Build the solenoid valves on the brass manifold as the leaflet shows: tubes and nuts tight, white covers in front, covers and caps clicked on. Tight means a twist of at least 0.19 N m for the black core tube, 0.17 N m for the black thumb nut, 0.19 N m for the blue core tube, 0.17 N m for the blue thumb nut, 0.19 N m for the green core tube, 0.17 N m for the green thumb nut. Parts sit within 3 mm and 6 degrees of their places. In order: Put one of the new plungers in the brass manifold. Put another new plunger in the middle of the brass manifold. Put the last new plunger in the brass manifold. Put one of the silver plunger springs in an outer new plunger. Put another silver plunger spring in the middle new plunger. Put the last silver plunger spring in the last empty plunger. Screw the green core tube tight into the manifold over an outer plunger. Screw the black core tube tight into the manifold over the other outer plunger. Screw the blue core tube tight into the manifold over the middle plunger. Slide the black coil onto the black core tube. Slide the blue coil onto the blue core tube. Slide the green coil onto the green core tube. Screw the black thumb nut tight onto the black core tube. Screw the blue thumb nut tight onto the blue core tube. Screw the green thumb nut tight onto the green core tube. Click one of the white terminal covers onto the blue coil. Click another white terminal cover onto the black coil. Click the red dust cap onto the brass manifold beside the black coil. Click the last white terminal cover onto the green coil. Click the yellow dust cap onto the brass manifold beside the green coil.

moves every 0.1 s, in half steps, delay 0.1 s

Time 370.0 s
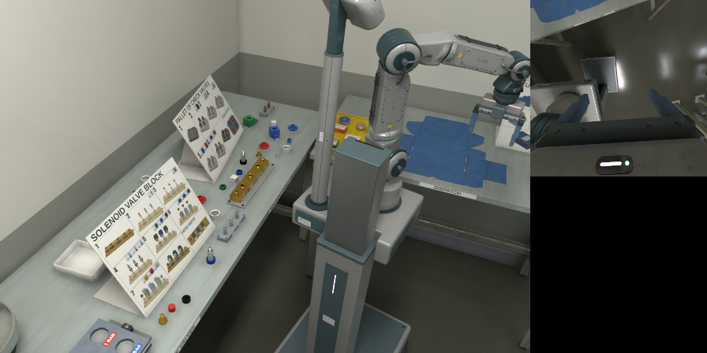C537 R677691557499600500583500444110e590618545

B502500503
B499500508
B499500516
B500500524
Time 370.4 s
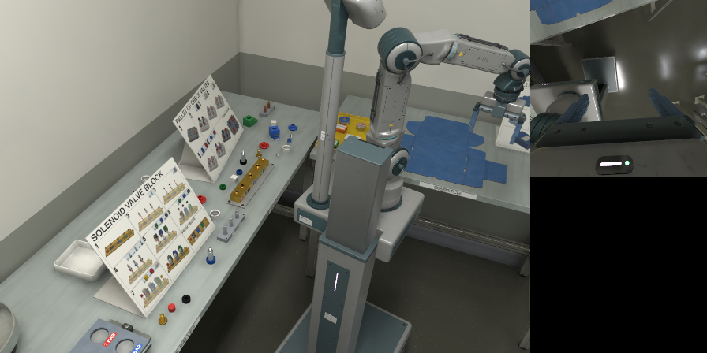C537 R678691559500600500584500445110e592618547

B500500530
B500500536
B500500541
R499500502 B500500547
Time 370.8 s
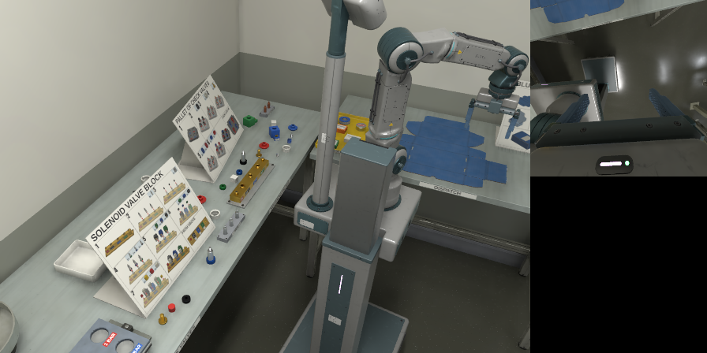C537 R676691567500600500588500453110e592618547

B500500553
B500500559
B500500564
B500500568
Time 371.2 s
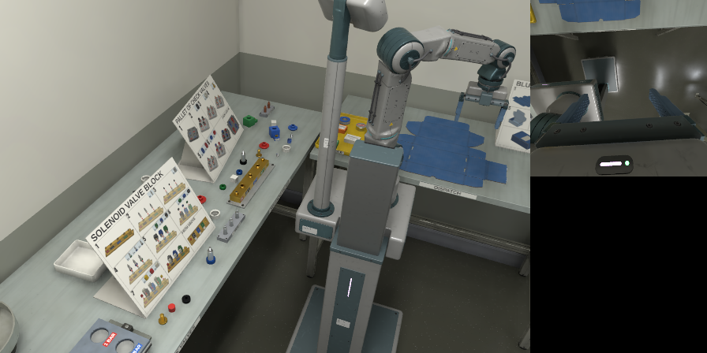C537 R672691580500600500594500467110e592618547

B500500572
B500500576
B500500580
B500500584
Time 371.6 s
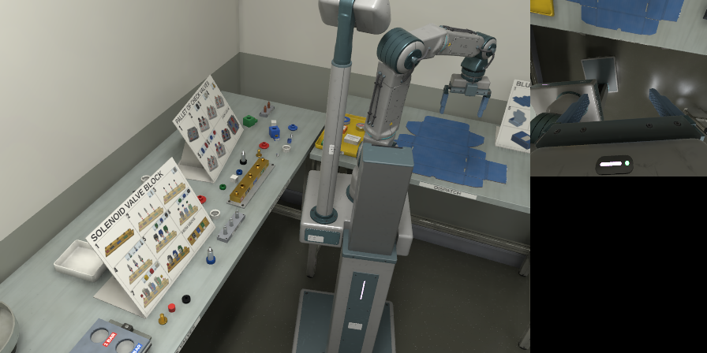C537 R664691595500600500599500487110e592618547

B500500587
R499500502 B500500589
B500500590
B500500591
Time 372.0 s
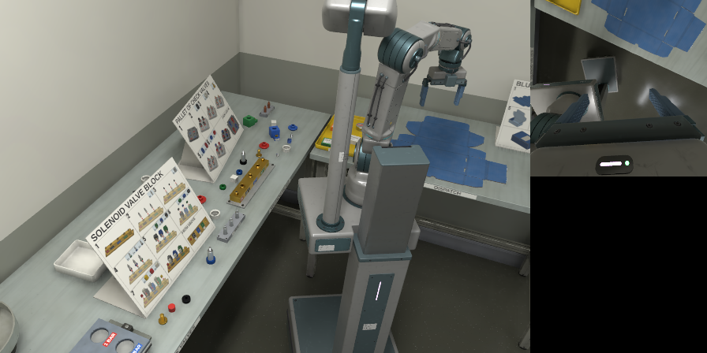C537 R650691612500600500599500511110e592618547

B500500592
B500500592
B500500591
B500500590
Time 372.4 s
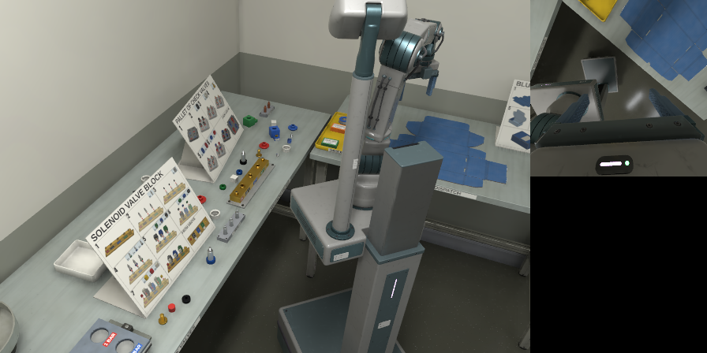C537 R632691624500600500593500537110e592618547

B500500589
B500500588
B500500585
B500500582
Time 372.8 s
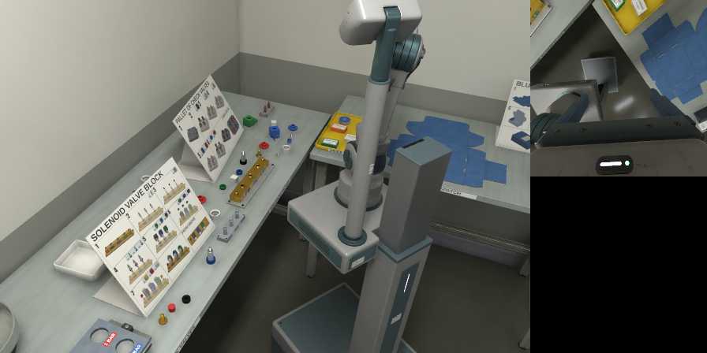C537 R612691632500600500581500559110e593618547

B500500578
B500500574
B500500570
R502500501 B500500565
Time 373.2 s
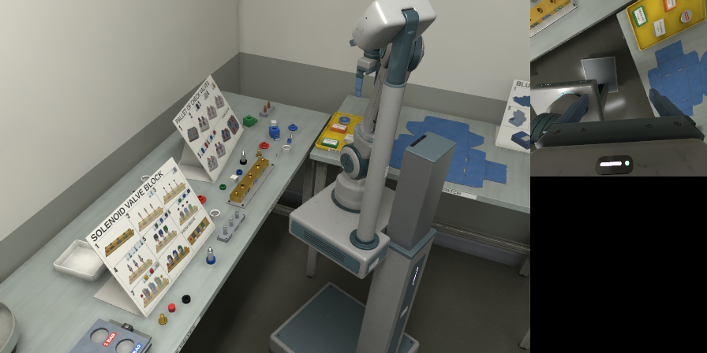C537 R593691634500600500566500575110e593618547

B500500560
B500500554
B500500549
B500500543
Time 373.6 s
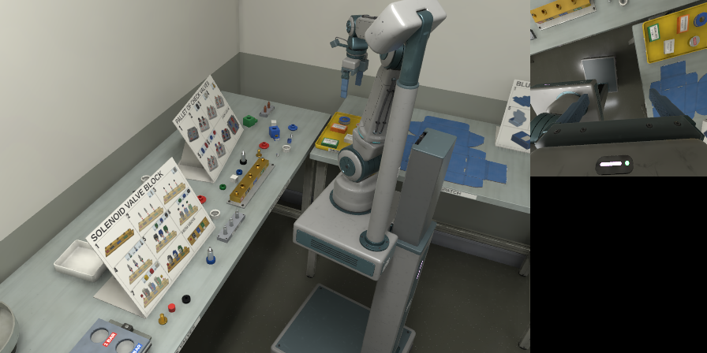C537 R579691633500600500553500585110e593618547

B500500537
B500500530
B500500524
B500500517
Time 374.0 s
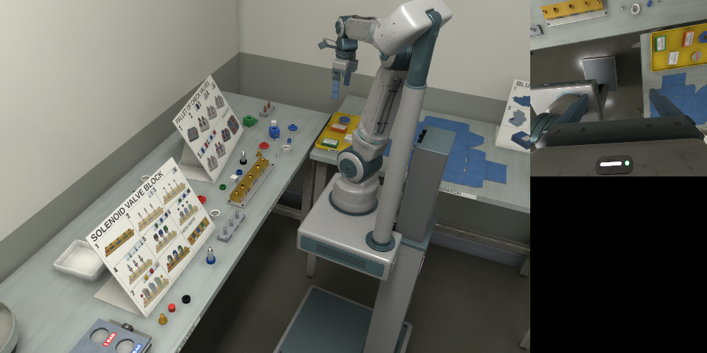C537 R570691631500600500544500590110e593618547

R502500501 B500500511
hold
hold
hold
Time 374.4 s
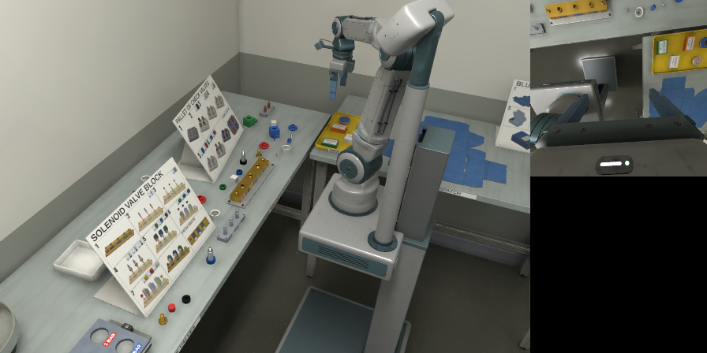C537 R568691631500600500542500591110e593618547

R485514499 B500500500
R469532497499500497500
R444556490
R426572482499498497460
R414586467499498496460
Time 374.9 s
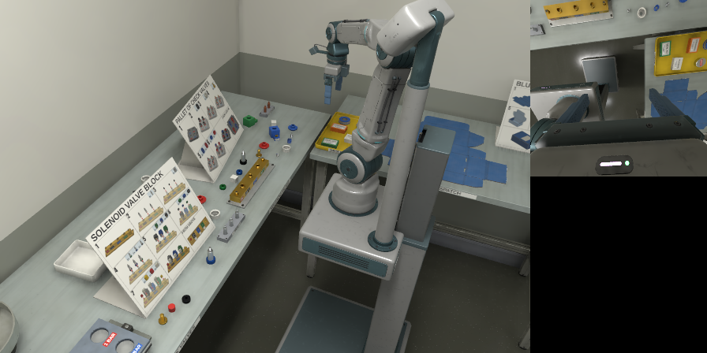C537 R562697630501600499542500591110e590618550

R409590456498500495460
R407586441498500495460
R409580429497498497460
R412576421499498497490
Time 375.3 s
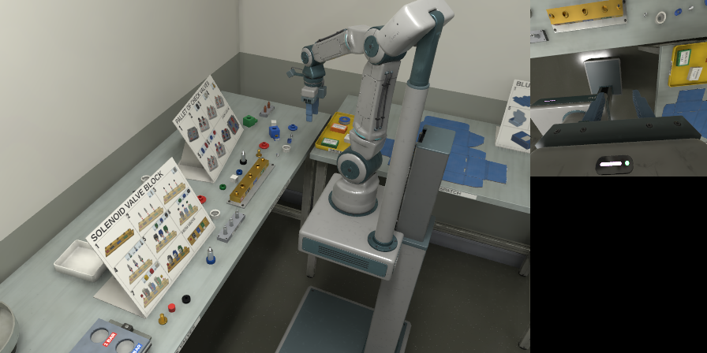C537 R544715622505600498541500591035e583617556

R412576421499500497500
R412578421497500497500
R412580421497500497500
R412580419497498497500
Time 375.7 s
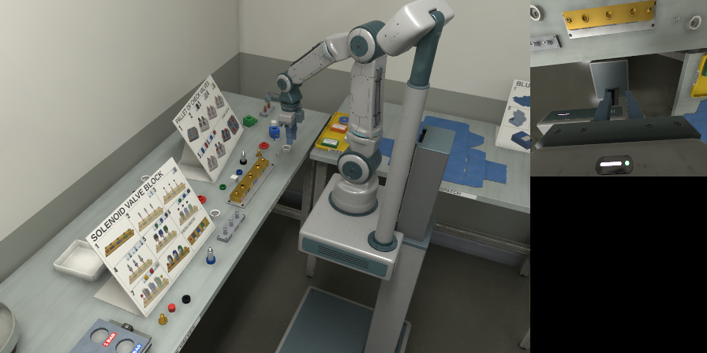C537 R526731606508600496541500591025e572618561

R413582417497498497500
R413582417497498497500
R411580417497500497500
R410580419499500497500
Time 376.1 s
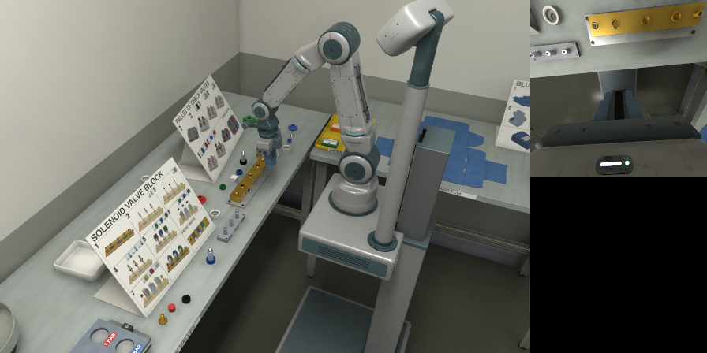C537 R508748589512599495540500592025e551622566

R411582423499500497500
R413576428497498497500
R418568438
R436552453498500499500
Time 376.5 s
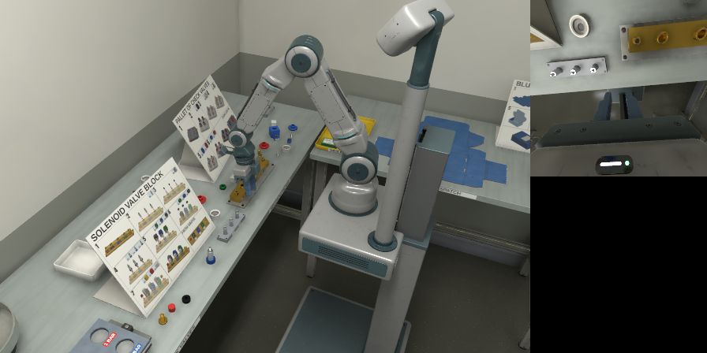C537 R490764573515599494539500592025e528632565

R458536468498500499500
R478516485
hold
R498500499
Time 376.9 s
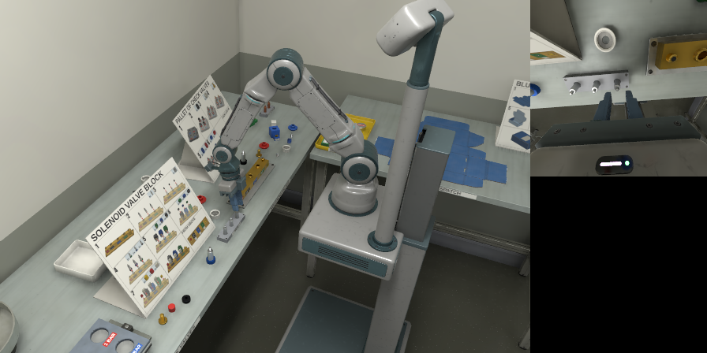C537 R481772566516598493539501592025e517640563

hold
R500502500
R500514500
R501526498
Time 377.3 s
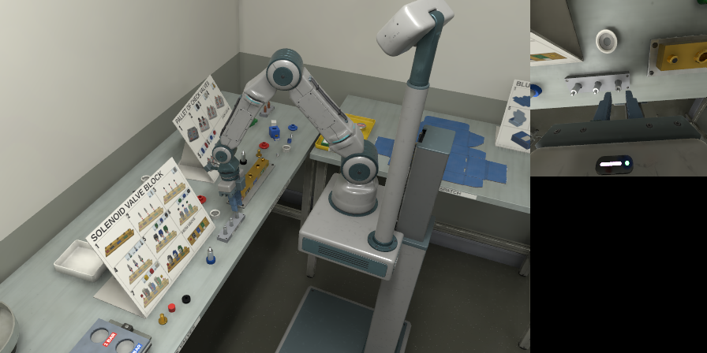C537 R480773565516598492539501592025e517640563

R501536498
R501536498
R501526498
R500514500
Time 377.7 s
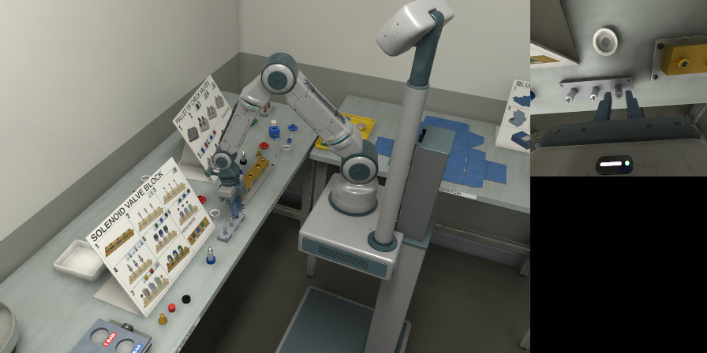C537 R481779565516598492539501592025e513644564

hold
hold
R500500500
R500500500500500500475
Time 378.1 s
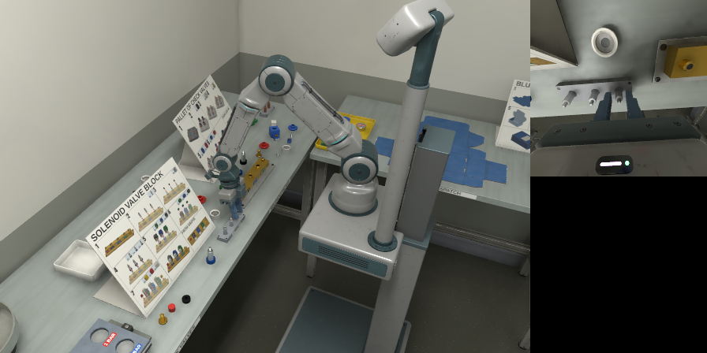C537 R481781565516598492539501592025e512645564

hold
hold
hold
hold
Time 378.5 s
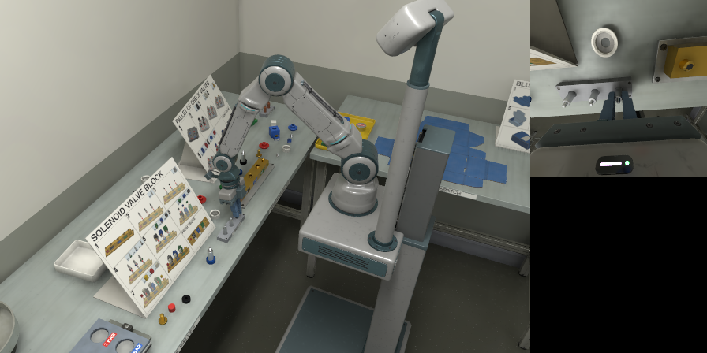C537 R481781565516598492539501592012e512645564

hold
R500488500
R500472500
R502450507
R505434521
R506426549
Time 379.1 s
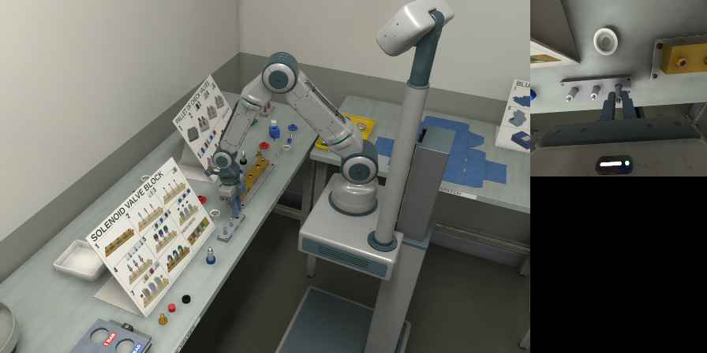C537 R481776565516598493539501592012e515642564

R505432574
R506456600
R509486616
R510514619
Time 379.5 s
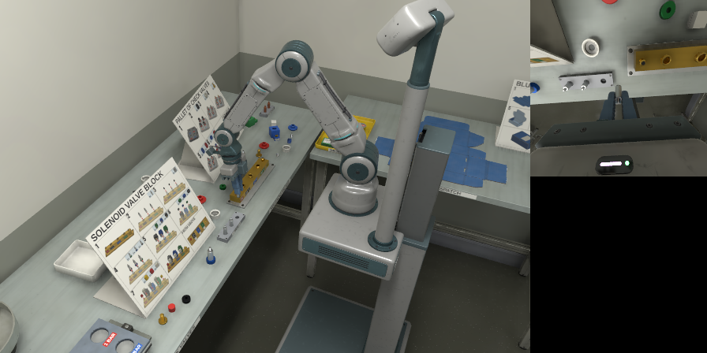C537 R482763579516598492539501592012e525635569

R512532607
R510536578
R505530551502500501500
R502516524
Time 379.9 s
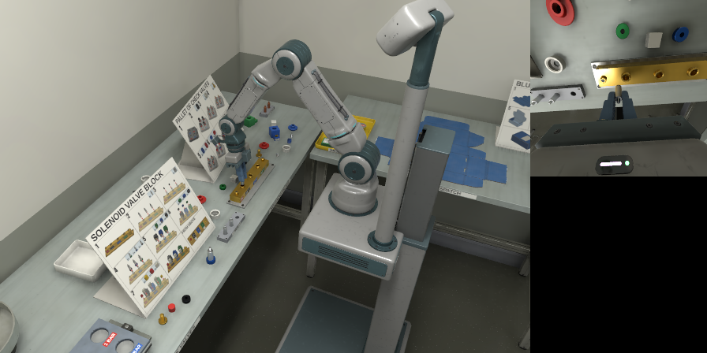C537 R484767601516598492539501592012e522640580

hold
hold
R500500500
hold
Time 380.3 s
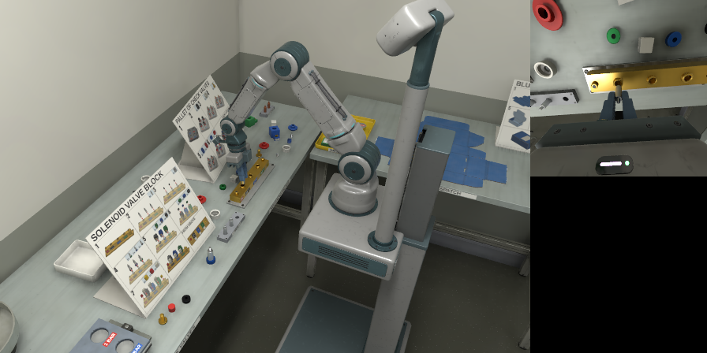C537 R485770604516598493539501592012e521641582

R496500501
R493500502
R496502501
R500506500
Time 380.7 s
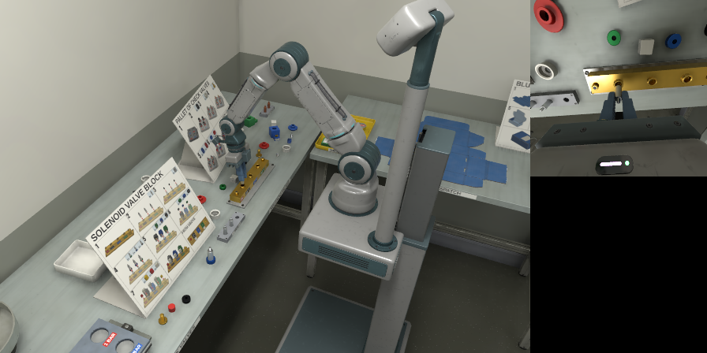C537 R484770604516598493539501592012e521642582

R500510500
R500512500
R500514500
R500514500
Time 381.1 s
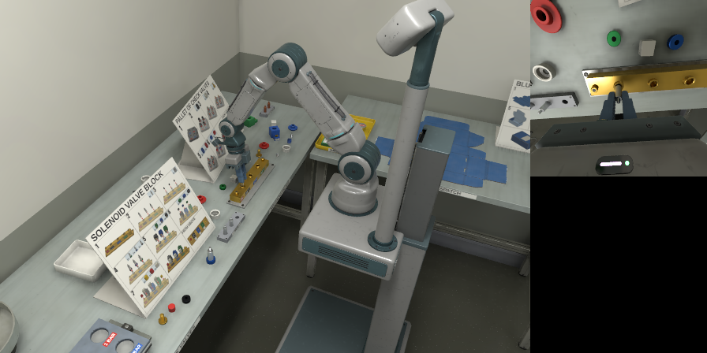C537 R484772604516598493539501592012e520643582

R500514500
R500512500
R500510500
R500506500
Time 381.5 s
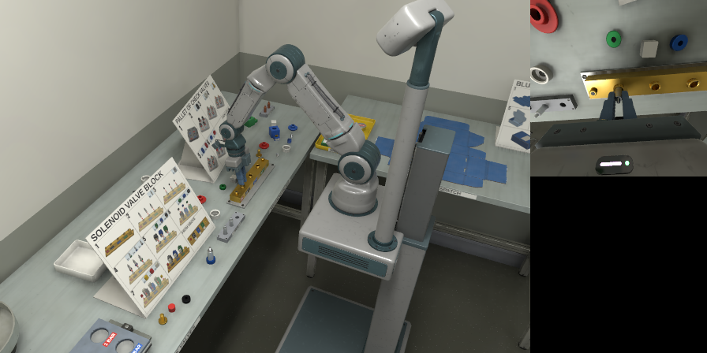C537 R484775604516598493539501592012e518644583

hold
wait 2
R500500500500500500514
R500500500500500500513
hold
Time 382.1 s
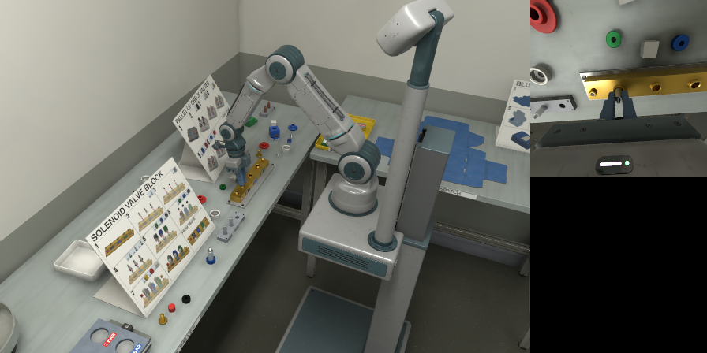C537 R484775604516598493539501592023e518645583

hold
R500492500
R502476501
R499458491
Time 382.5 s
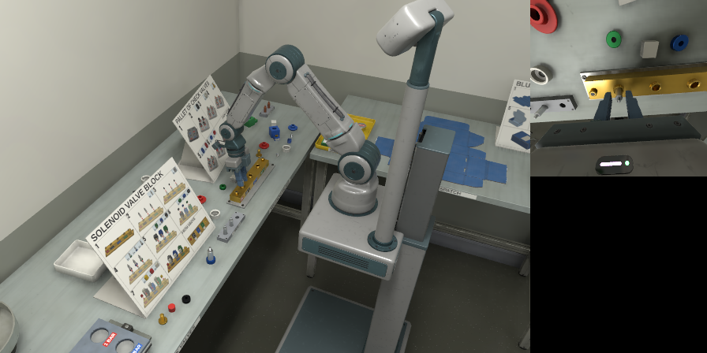C537 R483774604516598493539501592025e518645583

R496442477
R488442451
R483454419
R478480390
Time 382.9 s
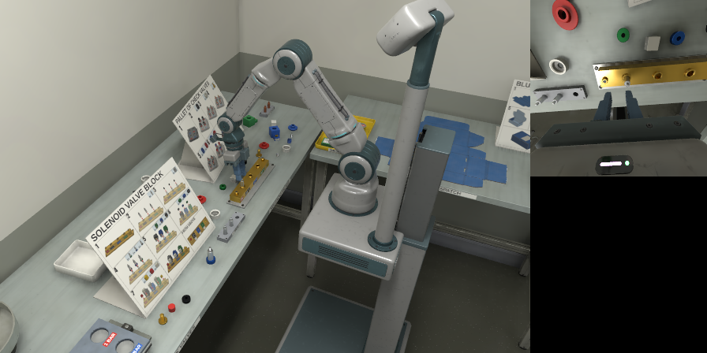C537 R482763597516599493539501592025e523639578

R478508368
R480530361
R484544362
R487542384
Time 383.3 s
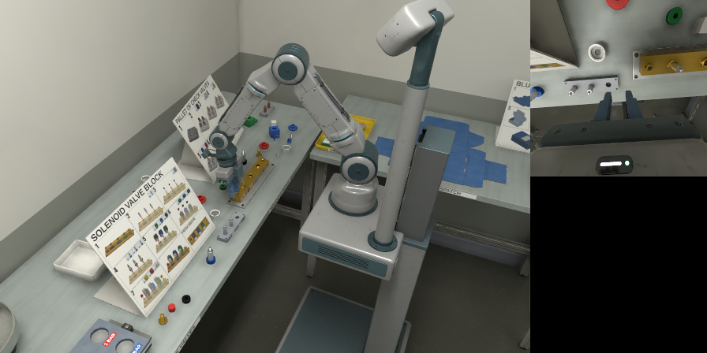C537 R478766571516598493539500592025e521637566

R491534414
R496520447
R499510478
hold
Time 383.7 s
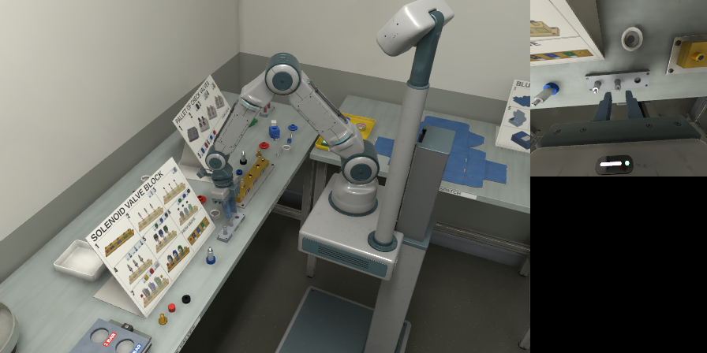C537 R476772555516598493539500592025e516641558

hold
hold
hold
R500514500
R499528502
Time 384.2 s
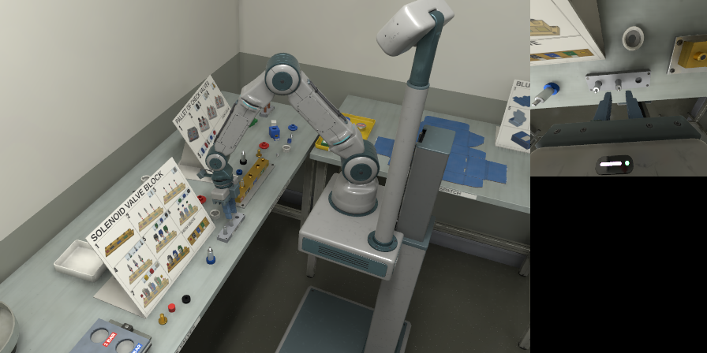C537 R476772555516598493539501592025e516641558

R499538502
R499538502
R502528501
R500516500
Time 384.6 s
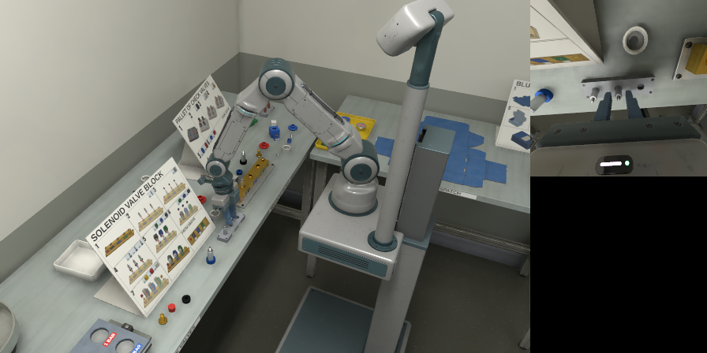C537 R476780555516598493539501592025e511645558

R500506500
hold
hold
R500500500500500500475
hold
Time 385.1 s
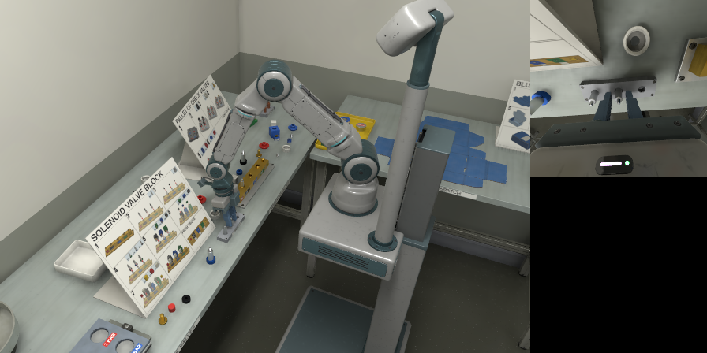C537 R476781555516598493539501592025e510646558

hold
hold
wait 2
R501484503
R501466503
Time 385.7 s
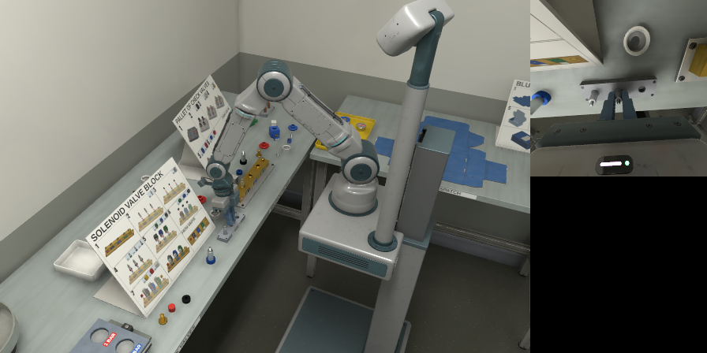C537 R476781555516598493539501592012e510646558

R505442508
R512426519
R522420544
R532426571
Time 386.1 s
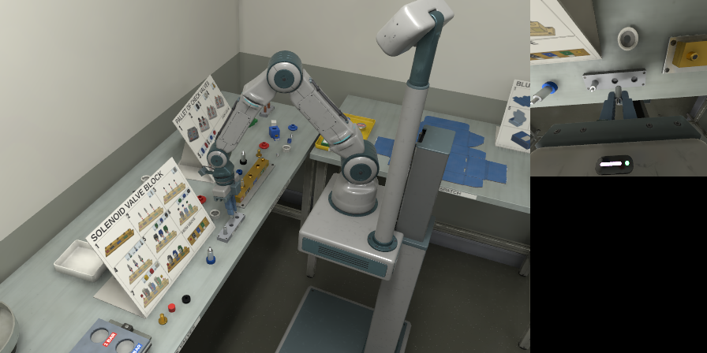C537 R477768558515599493539501592012e517640559

R535442602
R535458626
R534472640
R531482643
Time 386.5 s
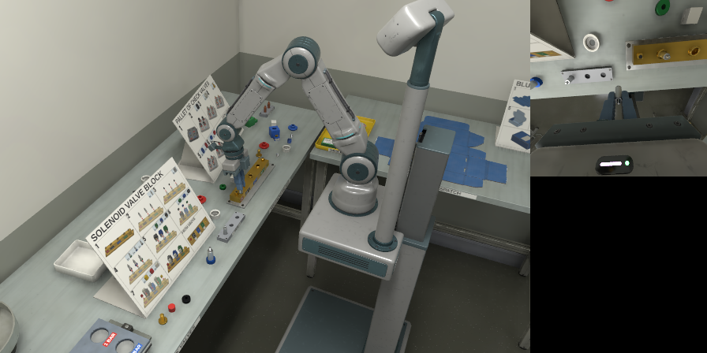C537 R485757579516598492539501592012e529632566

R528502640
R524522632
R515546616
R509560597
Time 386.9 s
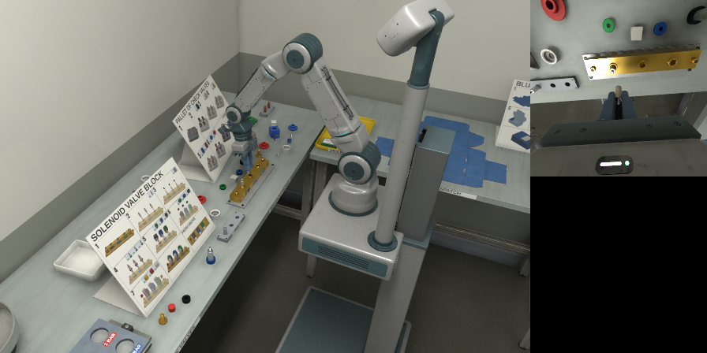C537 R490759607516598492539501592012e530634579

R503558567
R500544540
R500524517
hold
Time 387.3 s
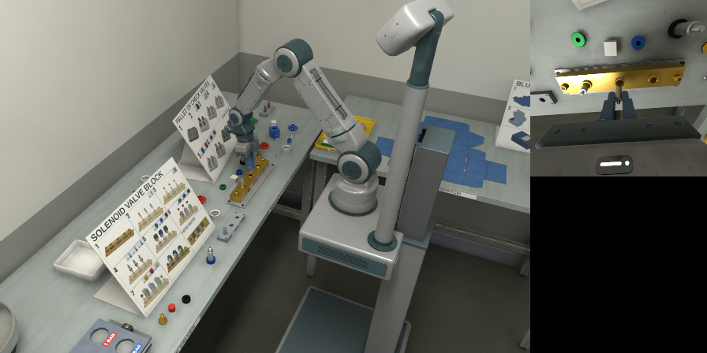C537 R491769620516598492539501592012e525642589

hold
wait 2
R497500501
R495500502
R494500504
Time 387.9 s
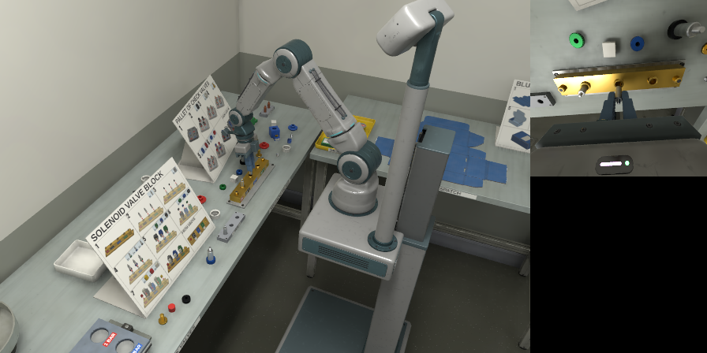C537 R491770620516598493539501592012e524643590

R497502503
R499504502
R500508500
R500512500
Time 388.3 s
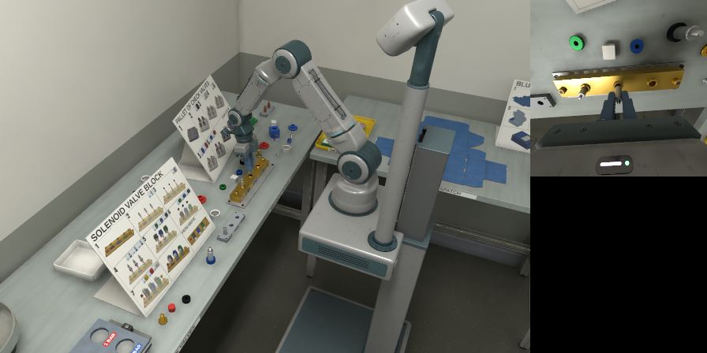C537 R490770621516598493539501592012e523644590

R500514500
R500516500
R500514500
R500512500
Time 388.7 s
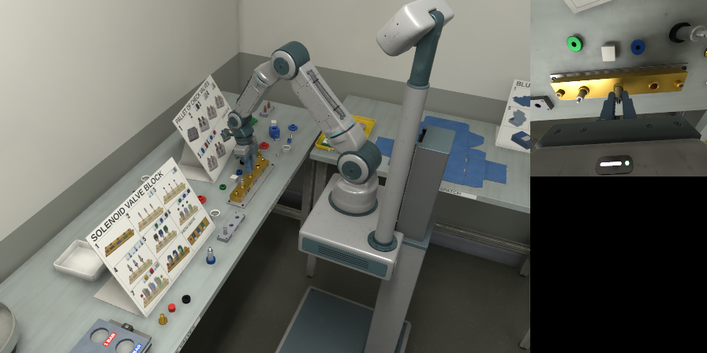C537 R490773621516598493539501592012e522645591

R500508500
R500506500
hold
hold
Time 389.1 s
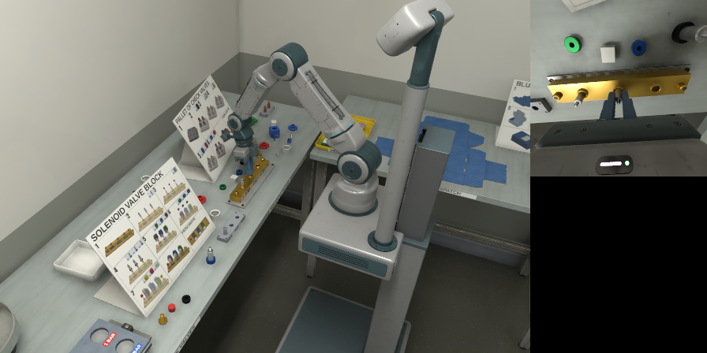C537 R490775621516598493539501592012e521646592

hold
R500500500500500500514
R500500500500500500513
hold
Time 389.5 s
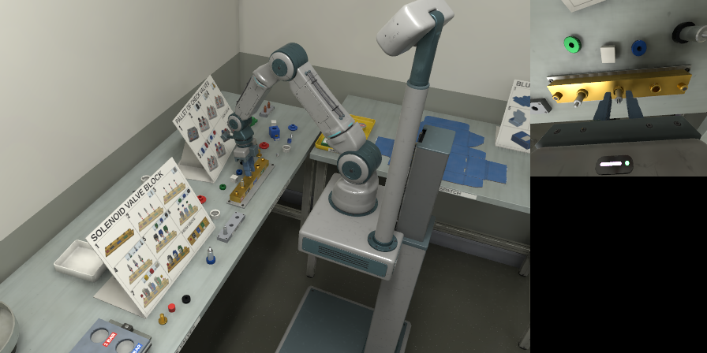C537 R490775621516598493539501592026e521646592

hold
R500492500
R500480500
R497462490
R490442475
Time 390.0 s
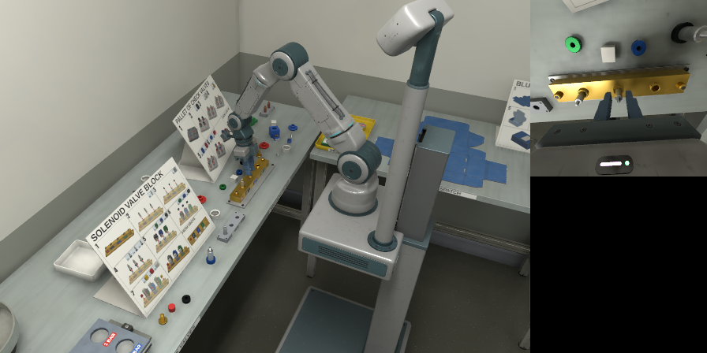C537 R490774621516598493539501592025e522645591

R480438448
R474448420
R468472395
R465494374
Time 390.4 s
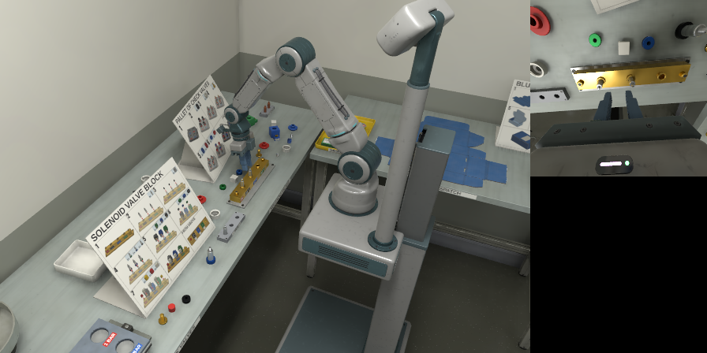C537 R487762611516599493539501592025e526639583

R463512361
R461520356
R465524355
R470528353
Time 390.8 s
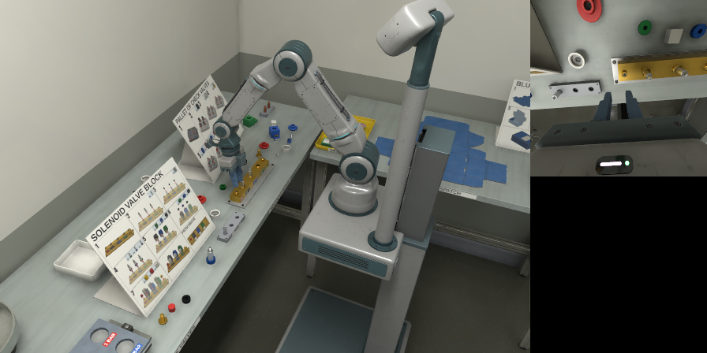C537 R479763584516598493539500592025e522637571

R476528360
R481528370
R484524392
R489520419
